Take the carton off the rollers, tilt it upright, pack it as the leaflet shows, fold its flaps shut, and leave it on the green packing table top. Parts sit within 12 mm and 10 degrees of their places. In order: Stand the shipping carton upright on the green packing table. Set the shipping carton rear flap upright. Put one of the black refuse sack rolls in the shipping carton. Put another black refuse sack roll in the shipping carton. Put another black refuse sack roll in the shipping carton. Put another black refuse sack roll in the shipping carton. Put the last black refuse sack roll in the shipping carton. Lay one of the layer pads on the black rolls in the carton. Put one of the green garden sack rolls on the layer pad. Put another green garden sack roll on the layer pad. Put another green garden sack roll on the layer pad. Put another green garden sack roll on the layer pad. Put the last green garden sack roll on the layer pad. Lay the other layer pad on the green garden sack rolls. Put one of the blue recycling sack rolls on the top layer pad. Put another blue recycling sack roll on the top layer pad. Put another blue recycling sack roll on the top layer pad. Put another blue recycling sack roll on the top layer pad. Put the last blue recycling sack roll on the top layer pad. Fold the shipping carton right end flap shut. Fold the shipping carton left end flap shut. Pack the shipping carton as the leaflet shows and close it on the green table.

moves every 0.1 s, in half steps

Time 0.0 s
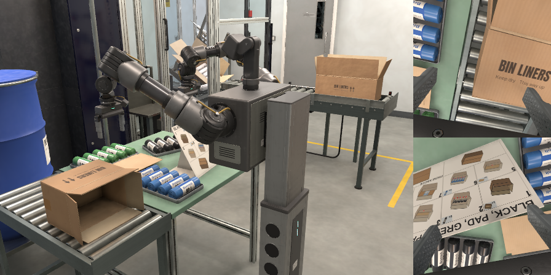C519 R474620724500600500441500419110e535539731 L396620629500600500441500419110e422539573

L500500500500500500460
R513496510500490500500 L500502480496506503460
R530490525500476500500 L500508447492514507460
R545486536500468500500 L499512413488522512460
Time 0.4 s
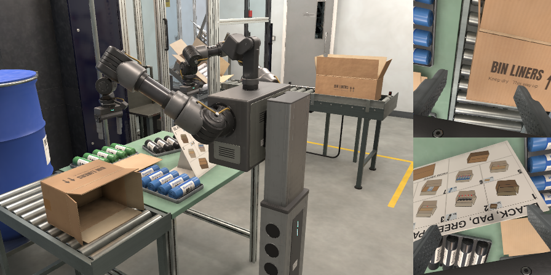C519 R478619727500600500450500414110e538539732 L395621622497600497436495423078e422538570

R551484537500464500500 L499514394486528516460
R553484538500462500500 L496516386483532517469e504486425
R550484539500462500500 L494518389483532517500e508488426
R548486540500464500500 L492516395484532519500
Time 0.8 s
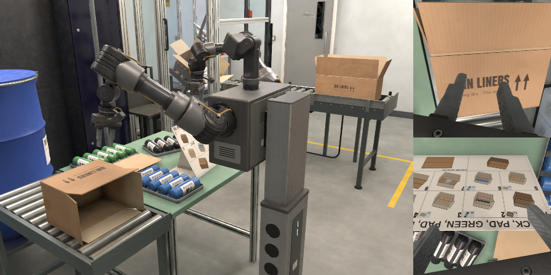C519 R488616735500600500474500403110e549537736 L395624600483598488423480440040e422536555

R548486540500464500500 L489516400486532520500
R549484541500464500500e548488505 L486516403486532520500
R548484538503464499500 L484516406486530520500
R548486538503464499500 L478516410487530523500
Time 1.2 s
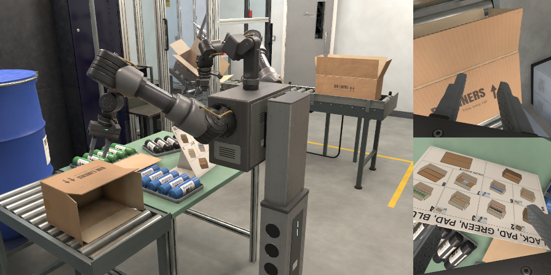C519 R498613743500600500499500400110e559535737 L392628581466593485416463461040e423538539

R548486540500462500500 L470516418492532523500e509524418
R549486543500462500500 L461516422492532523500e508536411
R549484541500464500500 L454514428493532523500e509554405
R548484538501464498500 L452514432493530523500e509576396
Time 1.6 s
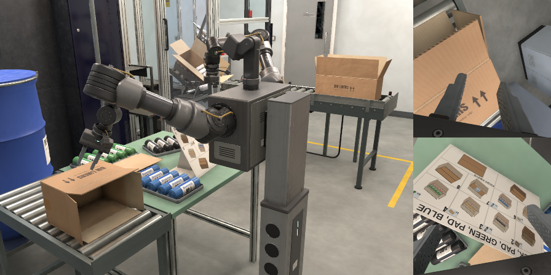C519 R508610751499600499525500403110e568534738 L383631565449585490416448482040e425545520

R548486538501464498500 L454516432495530524500e517596387
R537490529502472501500 L460516435497532525500e530624375
R519494516502486501500 L466514436499532526500e546658369
L475514435502532525500e564688377
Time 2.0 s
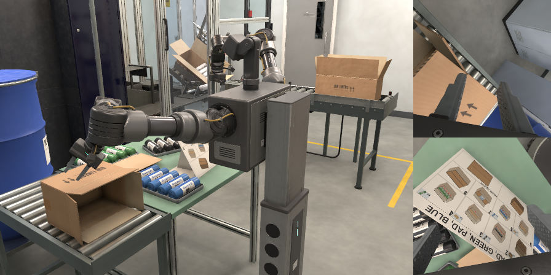C519 R514608756499600500540500409110e574534738 L376634552435576503424435501040e431570496

L484516435502530525500e585700398
L494520438503530526500e610704416
L504520440504530524500e628686438
L518522442504530524500e644666457
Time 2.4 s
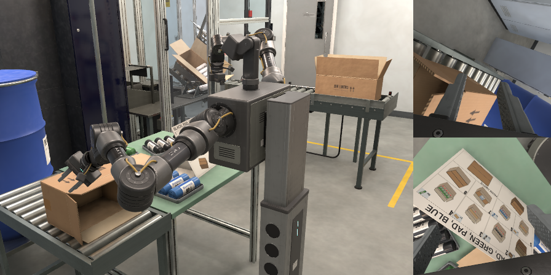C519 R514608756500600500540500408110e574533738 L375638540426564520437423515040e451609478

R502500501 L530522445506532525500e651654480
L539528450508532526500
L545528455511532525500
L554530461511532523500e627604531
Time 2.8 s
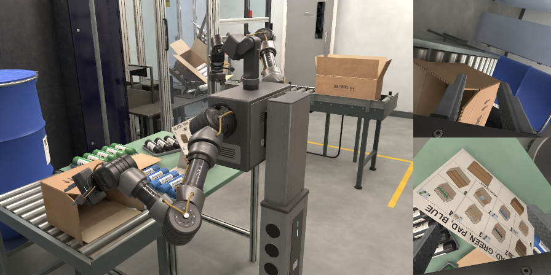C519 R514608756500600500540500408110e574533738 L383644530423550540455413522040e480637477

L564530468511532523500e615580534
L569528479512530521500e607550526
L571524489511526518500e607506502
L570520497510524516500e608442467
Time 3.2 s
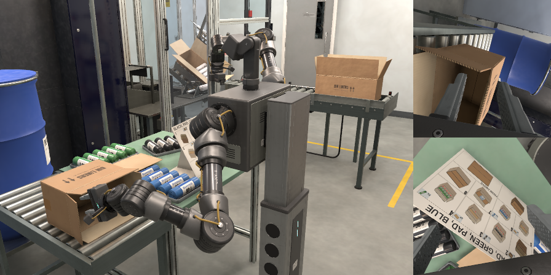C519 R514608756500600500540500408110e574533738 L397649527427536558472407522040e502647481

L573522503509524513500e604390443
L576522507510522511500e583372444
L557516507509516509500e551412466
Le518466489
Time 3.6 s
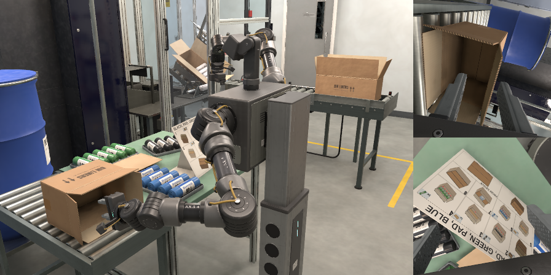C519 R514608756500600500540500408110e574533738 L410652528433527569481404519040e519627472

hold
L497502501
hold
R503498499 L502496501
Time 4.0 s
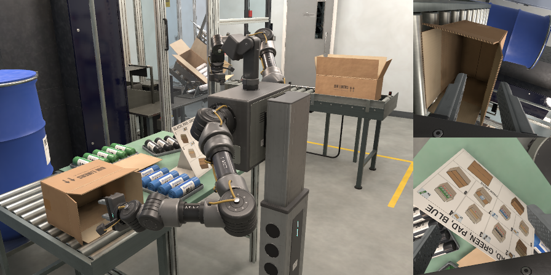C519 R514608756500600500540500408110e574533738 L409652528433526569481404519040e519626471

R502486501e498484499 L502486501e500486500
R500470500e498468499 L500470500e500468500
R498452499e498454499 L498454499e500454500
R500444500e497450496 L500444500e501448498
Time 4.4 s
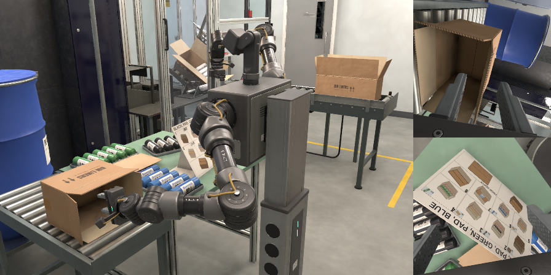C519 R514602756500600500540500408110e574528738 L409647528433527569481404519040e519620471

R500444500e498450495 L500446500e501450498
R502454501e499454497 L500452500e500454500
R500458500e499456502 L500458500e500458500
R500464500e498458504 L500462500e501460503
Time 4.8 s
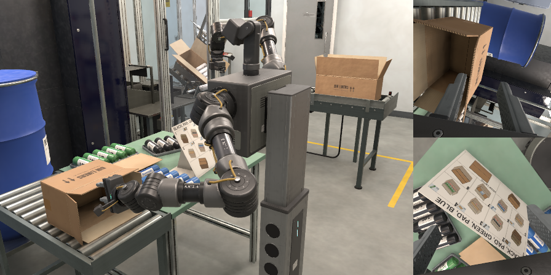C519 R514591756500600500540500408110e573518737 L410636528433527569481404519040e519611471

R500474500e500466504 L500474500e501466503
L500488500e501484503
hold
hold
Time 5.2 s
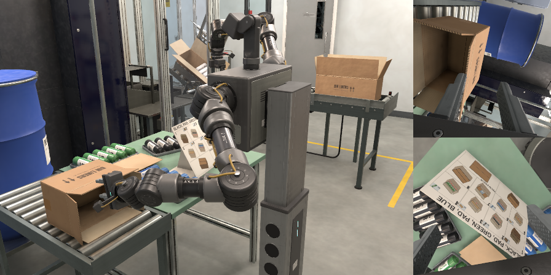C519 R514589756500600500540500408110e574514738 L409633528433526569481404519040e519607472

hold
hold
R500498500 B500500498
B500500492
B501500482
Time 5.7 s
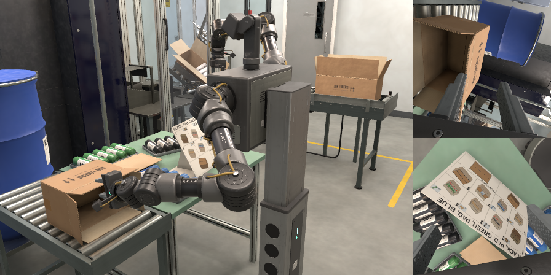C519 R516589756500600500539500408110e575514738 L408633530434527570482404519040e518607472

B502500471
R504500502 B502500460
L500498504 B502500450
B503500440
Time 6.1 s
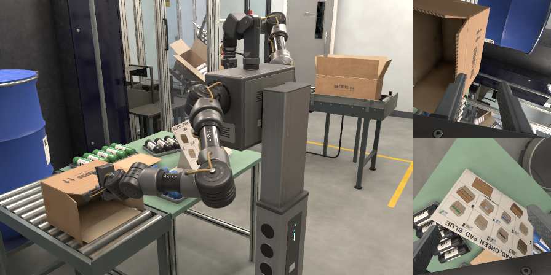C519 R535589760500600500528500404110e589514735 L400633548443527578484404521040e505607476

L501500503 B503500432
R502500501 L499500502 B503500427
R502500501 B504500422
B504500418
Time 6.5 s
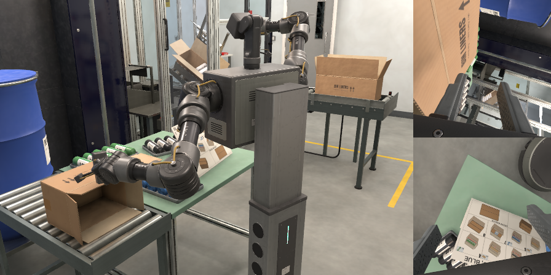C519 R568589761500600500507500400110e615514726 L392633583461527588489404524040e479607490

R502500501 B504500416
B504500415
B504500417
L500500500 B504500419
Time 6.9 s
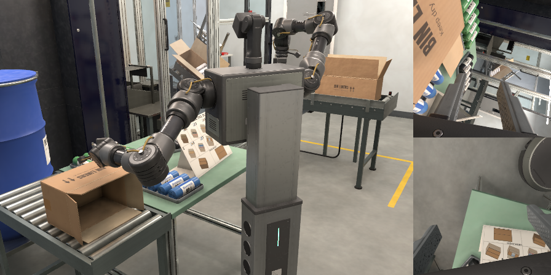C519 R601589755500600500486500401110e642514708 L391633618480527594494404526040e454607511

B504500423
B504500428
B503500435
L501500498 B503500443
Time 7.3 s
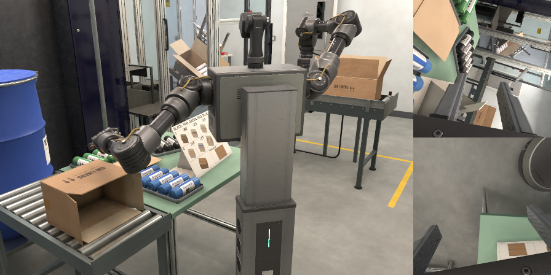C519 R634589741500600500464500407110e662514688 L398633655502527596500404527040e437607535

R498500499 B502500453
L499500497 B502500463
R497498501 B501500473
R497498501 L497500496 B501500484
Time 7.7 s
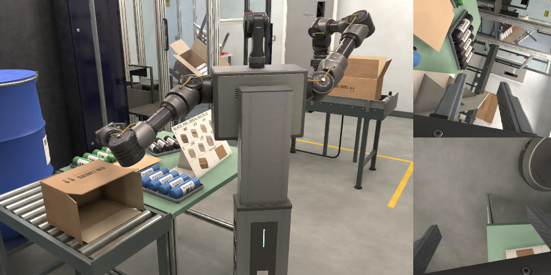C519 R647589733500600500454500411110e670514676 L404633670511527596503404526040e430607549

R496500503 B502500495
R497500501 B510500504
B522500511
B535500516
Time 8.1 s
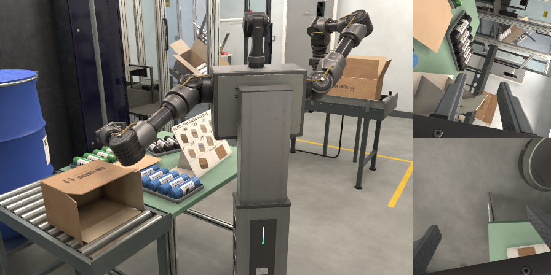C519 R644588739500600501456501410110e669514681 L403633672510526596503403526040e430607552

B546501520
L498502508 B556501526
R497502507 B562502529
R496500503 B566502530
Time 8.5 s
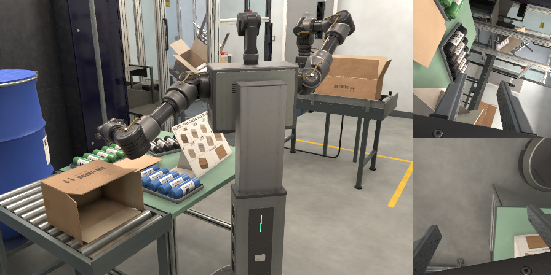C519 R632589770500600500463500407110e662514710 L396633685503527596501404527040e432607565

B567502530
B566502528
B563501528
B554501525
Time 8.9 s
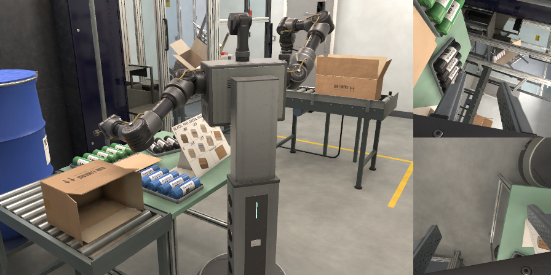C519 R615589803500600500470500405110e650514746 L387633699495527596498404527040e433607582

B544501521
B534501517
R503494488 L502498492 B521500509
B508500504
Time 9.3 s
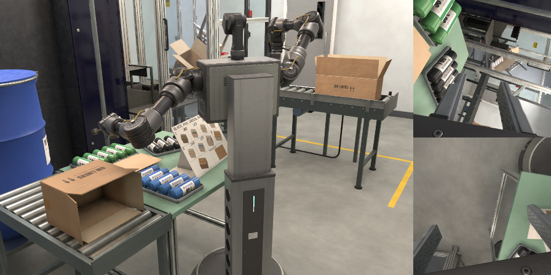C519 R606589818500600500474500403110e642514766 L382634705491527596497404527040e433607591

B500500508
B498500518
L501498494 B497500531
R495500502 B497500543
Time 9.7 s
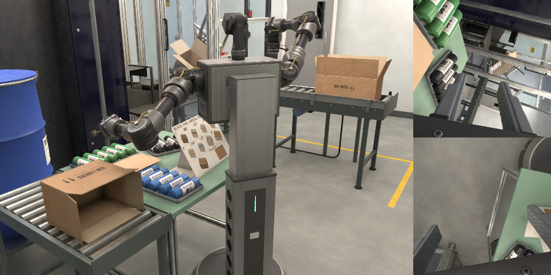C519 R599589820500600501480500402110e638514770 L382633694486527595496404526040e437607587

B496500554
L498502499 B496500562
R499498497 B495500569
B495500574
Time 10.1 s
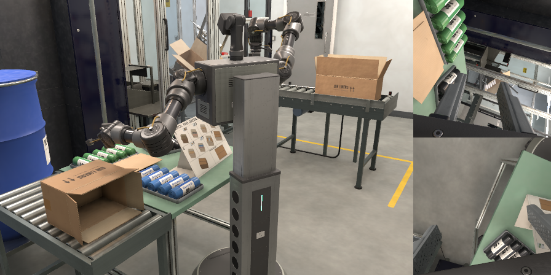C519 R571589827500600500497500400110e621514783 L380633664469527591491404525040e453606569

B494500580
R497500501 L501500498 B494500584
B494500584
B494500585
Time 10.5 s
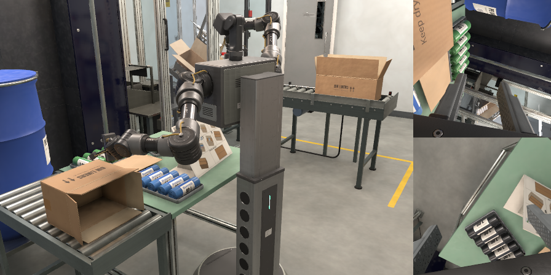C519 R534589828500600500521500402110e593514797 L387633625448527581485404522040e480606550

B494500581
B494500577
R502500501 B494500572
B495500564
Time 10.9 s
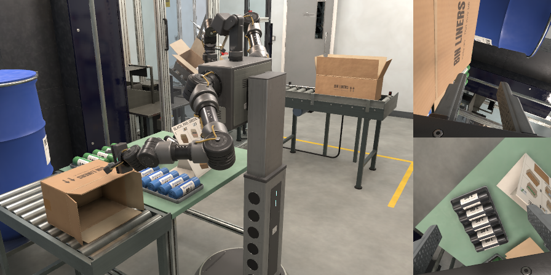C519 R502589821500600500541500409110e565514804 L402633591432527568481404519040e509606538

L499500502 B496500556
R502500501 B497500547
B497500536
R504500502 L499498502 B498500524
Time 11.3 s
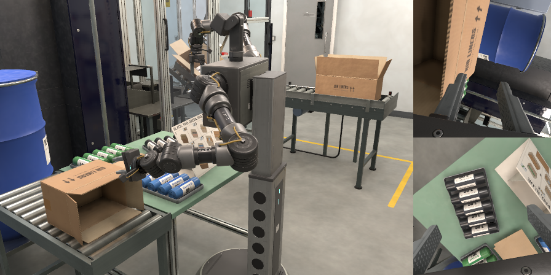C519 R484589814500600500553500415110e546514805 L413633573424527559479404516040e528606534

L499498502 B499500511
R505500504 L498498504
hold
hold
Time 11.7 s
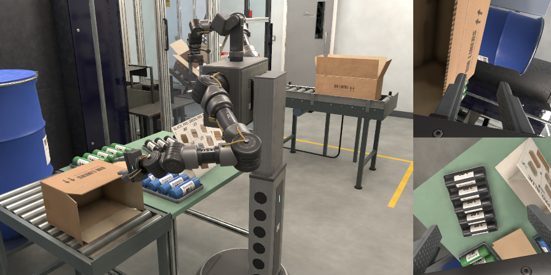C519 R483589814500600500554500416110e544514805 L414633572423527558479404516040e531607533

hold
R499500497
hold
hold
hold
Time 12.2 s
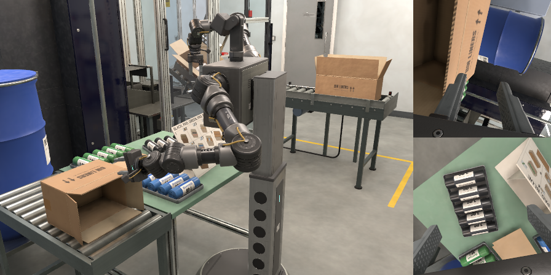C519 R483589813500600500553500415110e544514805 L414633572423527559479404516040e531607533

L504526495e504498500
L511550490500498500500e506496501
L515564487e505500503
L512560488500498500500e503504504
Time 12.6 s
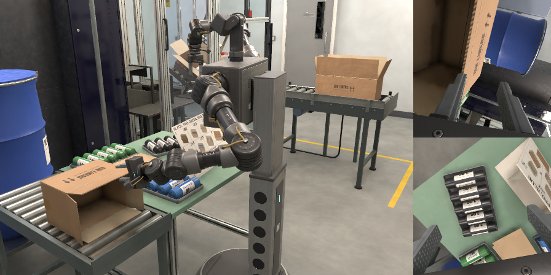C519 R483589813500600500553500415110e544514805 L415641571423527558479404516040e532606533

L508542493e501504503
hold
hold
hold
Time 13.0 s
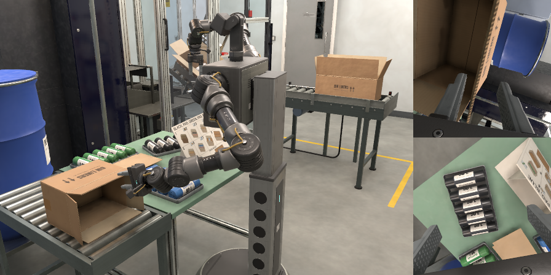C519 R483589813500600500553500415110e544514805 L416646570423527558479404516040e532607534

hold
L478506514e477494487
L455512530e451502482
L441518541e438518486
